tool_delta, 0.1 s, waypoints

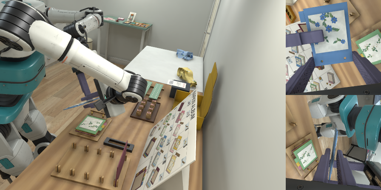R -142 416 670, -61 58 54, -43 -82 38, 16. L -118 426 731, 43 82 -39, -61 58 54, 92. Base. Camera 620, 7 47 88, 99 -14 0

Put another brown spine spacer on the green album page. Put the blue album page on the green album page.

R501500499502500500518 L500500500500500501493 B500500500
